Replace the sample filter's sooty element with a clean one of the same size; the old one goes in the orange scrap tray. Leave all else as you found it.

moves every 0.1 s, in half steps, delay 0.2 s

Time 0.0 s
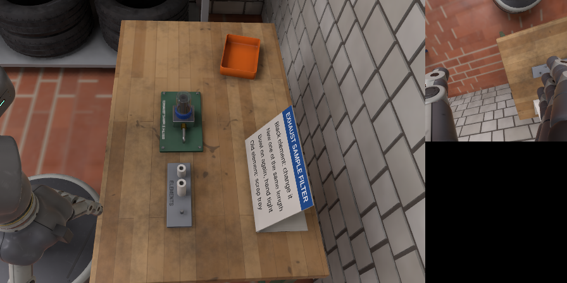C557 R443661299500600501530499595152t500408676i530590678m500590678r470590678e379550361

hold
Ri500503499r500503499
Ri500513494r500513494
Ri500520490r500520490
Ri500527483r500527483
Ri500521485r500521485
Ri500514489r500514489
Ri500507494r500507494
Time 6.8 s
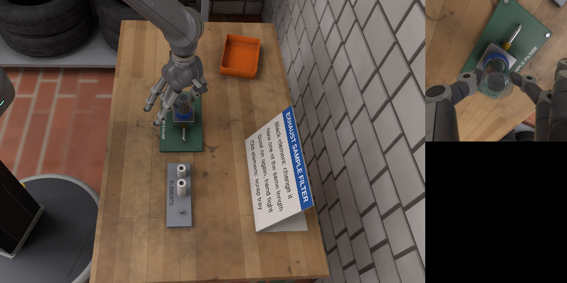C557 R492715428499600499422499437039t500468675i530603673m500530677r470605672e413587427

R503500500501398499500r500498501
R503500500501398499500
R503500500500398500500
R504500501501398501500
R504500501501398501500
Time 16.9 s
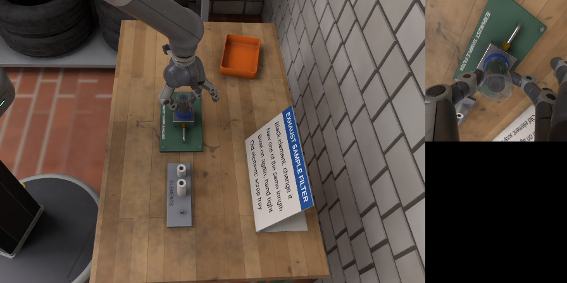C557 R492715427501600500580499560038t500468675i530595676m500530678r470595676e425581394

R497500506500396500500
R496500504499398501500
R496500504499398501500
R497500503501396501500
R496500501501396501500
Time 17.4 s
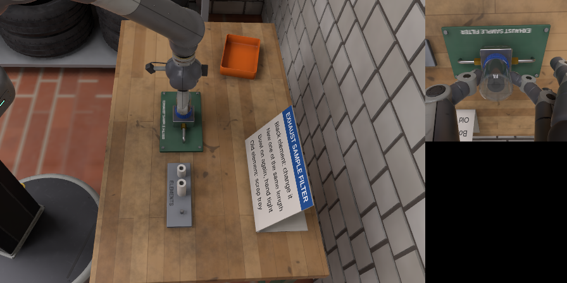C557 R492715427500600500493500600038t500468675i530595676m500530677r470595676e428583385

R496500501499398501500
R496500501499398501500
R496500501500396500500
R497500500500400500500
R497500500500418500500
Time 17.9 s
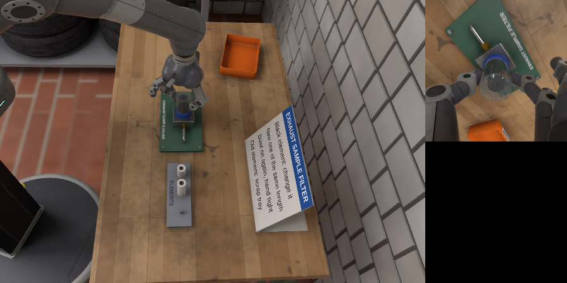C557 R492715427499600500412499547038t500468675i530595676m500530678r470595676e432586377

R499500499500442500500
R499500499500468500500
hold
hold
hold
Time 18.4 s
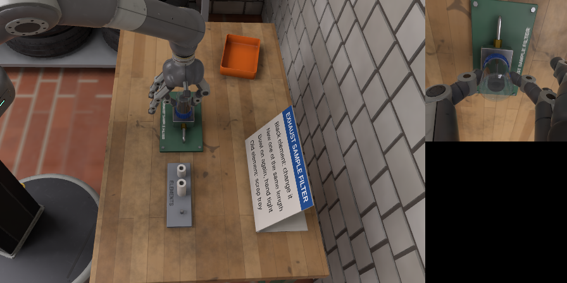C557 R492715428499600499400499491038t500468675i530595676m500530677r470595676e433589372

hold
R500500500500502500500t500514496m500477493
Rt500499500m500499500
R500500500500504500500t500498500m500501500
R500500500500508500500t500498500m500502500
R500502500500522500500t500497500m500503500
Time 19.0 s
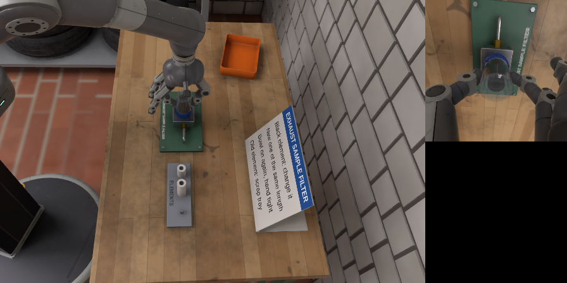C557 R492715428499600499400499493040t500467676i530595676m500530678r470595676e433589372

R500500500500542500500t500493500i500508496m500507500r500508496
R500500500500570500500t500493500i500519490m500507500r500519490
R499500501500592500500t500495500i500520488r500520488
R500500500500600500500i500517488m500502500r500516489
R500498500499602499500i500512491r500510492
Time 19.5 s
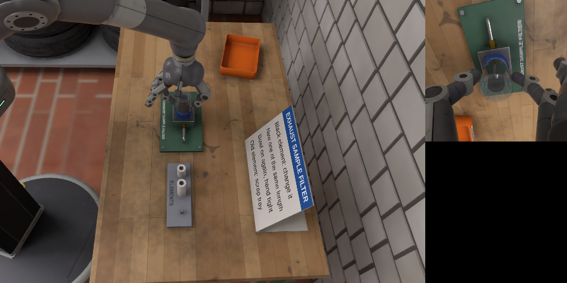C557 R492715428499600500404499527054t500460676i530604672m500538678r470604672e433588375

R500498500499604499500i500508493r500508493
R497500500500602500500i500504496r500505495
R499498499500602500500i500501499r500504497
R499498499500602500500i500503497
R500500500500602500500i500503497
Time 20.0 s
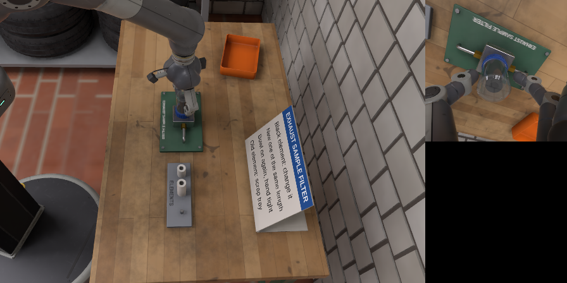C557 R492715428499600500469499595058t500458676i530621660m500539678r470622659e430584383

R500500500500602500500i500505496
R500500500500602500500i500503497
R499500499500602500500
R499500499500602500500i500505496
R500498500500602500500i500505496
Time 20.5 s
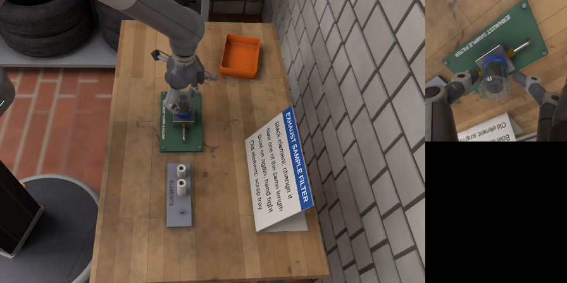C557 R492715428500600501563499577058t500458676i530621660m500539678r470625657e426582391

R500498500500602500500
R500500500500600500500
R500500500499602499500
R500500500499602499500
R499500501500602500500
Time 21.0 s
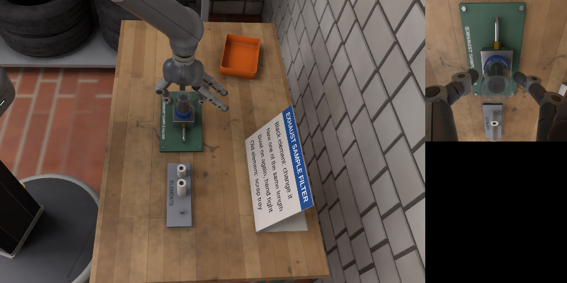C557 R492715428500600501599500489058t500458676i530624658m500539678r470625657e423581400

R500500500500602500500
R500500500500600500500
R500500500500600500500
R500500500499602499500
R500500500499602499500
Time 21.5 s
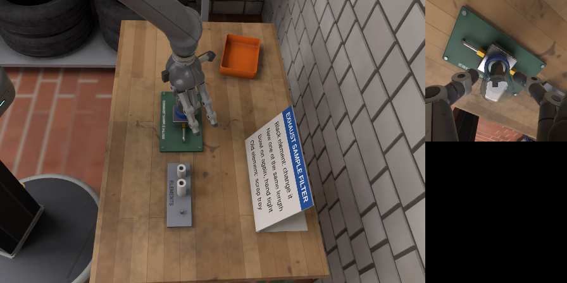C557 R492715428500600500545500411058t500458676i530624657m500539678r470625657e419582410

R499500501500602500500
R500500500500602500500
R500500500500602500500
R500500500499602499500
R499500499499602499500
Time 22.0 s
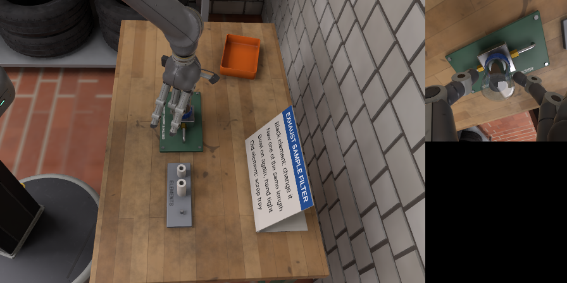C557 R492715428500600499449499414058t500458676i530624657m500539678r470625657e415585421

R499500499500598500500
R501500499500580500500
R501500499500558500500
R500500500500532500500
hold
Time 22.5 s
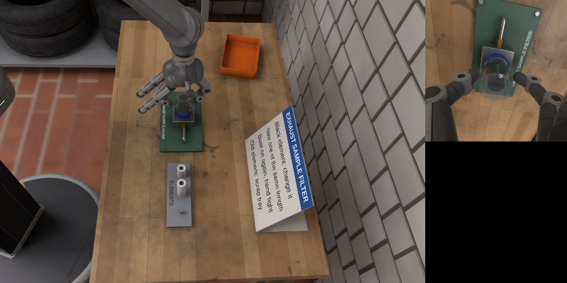C557 R492715428499600500401499488058t500458676i530624657m500539678r470625657e411590431

hold
hold
R500498500500498500500t500508500m500492500
R500500500500496500500t500512500m500488500
Rt500512500m500488500
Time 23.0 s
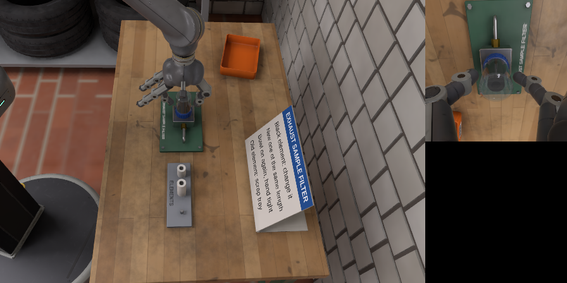C557 R492715428499600500400499503058t500458676i530624657m500539678r470625657e410591433

R499500499500494500500t500501500m500499500
R499498499500482500500t500508498i500498502m500484495r500498502
R499500499500466500500t500519493i500495505m500468487r500494505
R500500500500436500500t500528489i500492506m500459481r500492507
R500498500500408500500t500527490i500492506r500492506
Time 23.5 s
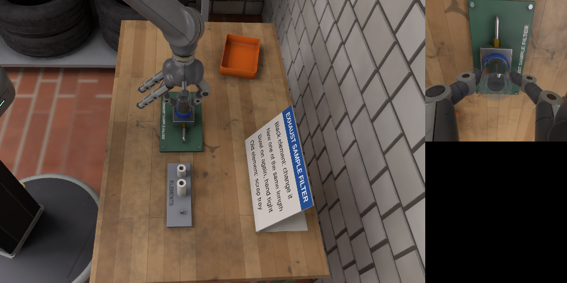C557 R492715428499600500400499495041t500466676i530624657m500531678r470624657e410590432

R500498500500398500500t500528490i500492506m500458481r500492506
R500498500500398500500i500492505r500492506
R501498501500396500500i500492505r500492505
R501498501500396500500i500492505r500492505
R501498501501396499500i500492505r500494504
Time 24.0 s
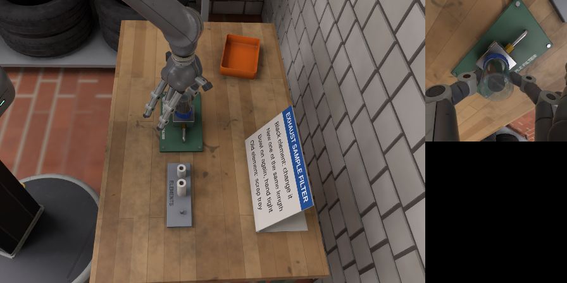C557 R492715428500600499436499423038t500468675i530612667m500530677r470613667e414585423

R501498501503398500500i500492505r500493504
R503498503501398501500i500492504r500495503
R503498503500396500500
R501498504501396499500
R503500506501398501500i500497501r500499500
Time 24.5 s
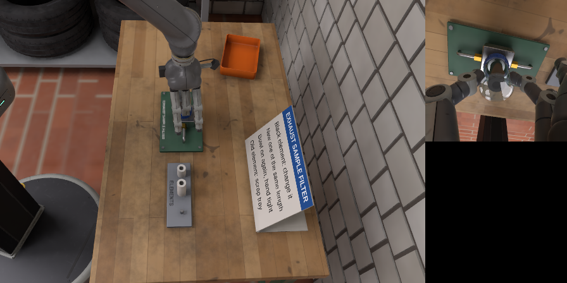C557 R492715428500600499530499405038t500468675i530600674m500530677r470602674e418582412

R501500507501398501500
R501500507501396501500
R500500508501396501500r500497501
R499500507501396501500
R499500507501396501500r500496502
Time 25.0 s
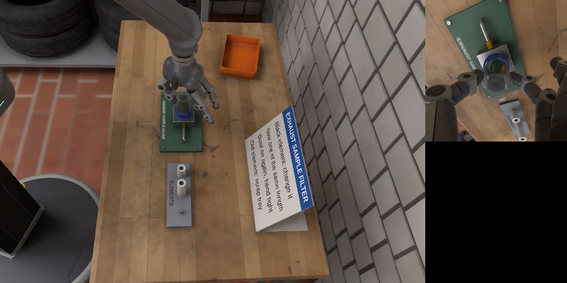C557 R492715427501600500597499474038t500468675i530595676m500530677r470600674e422581402

R497500508501396501500
R496500507501396501500
R496500507501398501500
R496500507501398501500
R496500504499396501500
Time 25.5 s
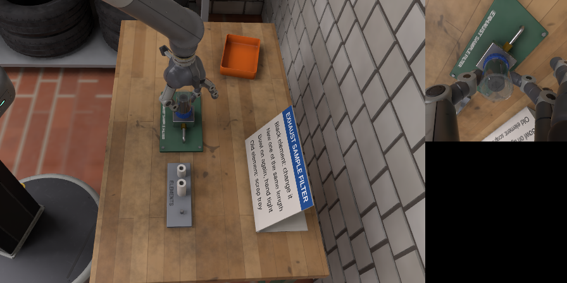C557 R492715427501600501573499568038t500468675i530595676m500530677r470595676e426581392

R496500504499396501500
R494502503500398503500
R494500503501398501500
R493500501500396500500
R493502501499396501500
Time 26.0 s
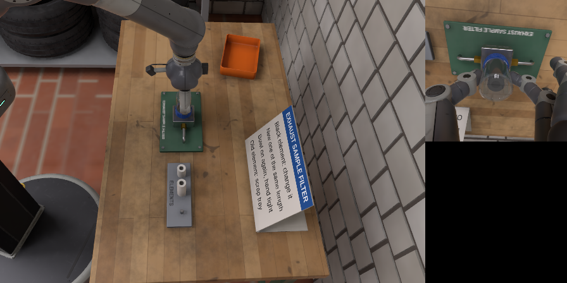C557 R492715427500600501483499598038t500468675i530595676m500530677r470595676e429584383

R494502500499398501500
R494502500500398500500
R496502499500400500500
R496502499499418501500
R497502500499440501500
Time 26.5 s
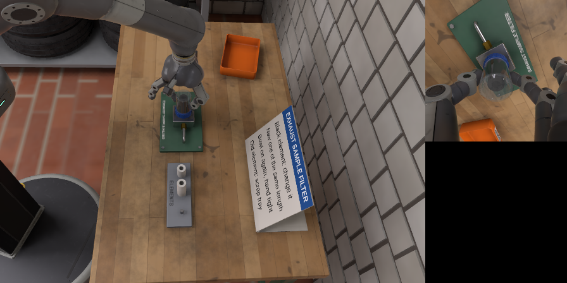C557 R492715428500600500408500538038t500468675i530595676m500530677r470595676e432587375

R499502499500468500500
hold
hold
Rt500521493m500467488
R499500499500504500500t500507498m500488497
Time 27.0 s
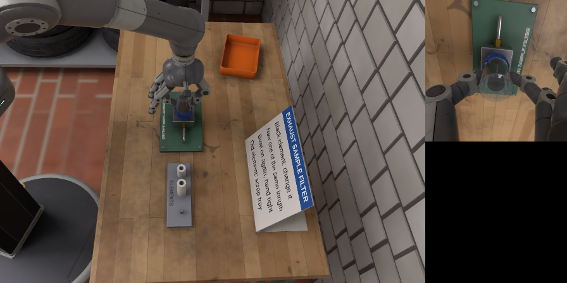C557 R492715428499600500400499491038t500468675i530595676m500530677r470595676e433589372

R499500499500506500500t500499500m500501500
R499502499500508500500t500498500m500502500
R499502499500522500500t500497500m500503500
R501500499500542500500t500497500m500503500
R500500500500570500500t500493500i500514493m500507500r500514492
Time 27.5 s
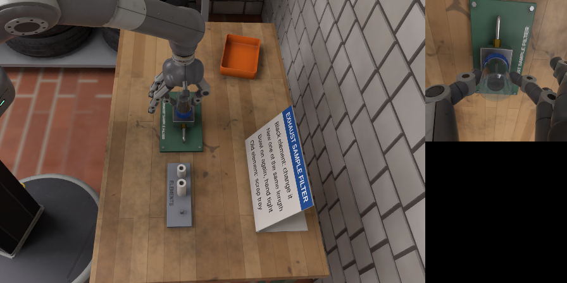C557 R492715428499600500400499495043t500466675i530595676m500532678r470595676e433589372

R500500500500592500500i500517491r500520488
R500500500500600500500i500517490r500520487
R500498500500602500500i500516489r500515489
R500498500500604500500i500513490r500511492
R500500500500604500500i500509493r500507494
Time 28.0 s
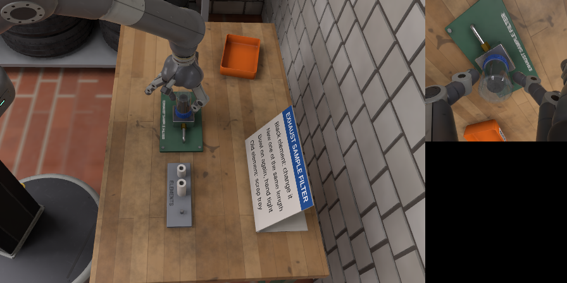C557 R492715427499600500421499561056t500459675i530610668m500539678r470613666e431586377

R500500500500602500500
R499500499500602500500i500502498
R497498500500602500500
R499498501500602500500r500503497
R500500500500602500500i500501499r500503497
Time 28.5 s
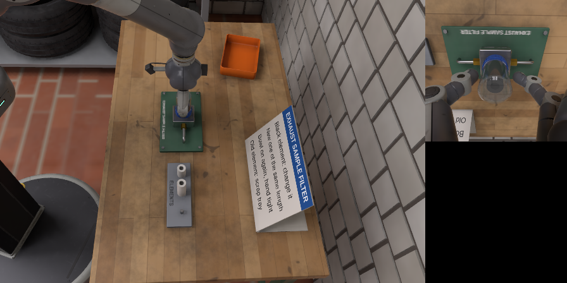C557 R492715428500600501509499600058t500458675i530624658m500539678r470620661e428583385

R500500500500602500500r500506495
R500500500500600500500r500507494
R500500500500602500500r500508493
R500500500500602500500r500503497
R500498500500602500500
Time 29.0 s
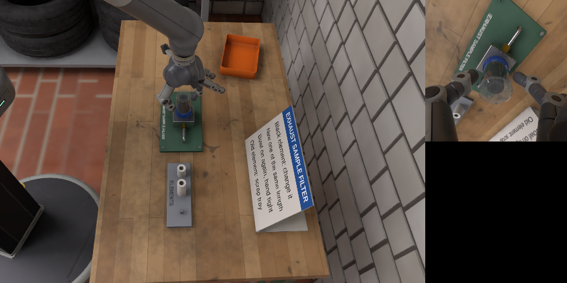C557 R492715428501600501588499547058t500458675i530624657m500539678r470622660e425581394

R499498499500602500500
R499500499500602500500
R500502500500600500500
R500500500500600500500
R500500500500602500500
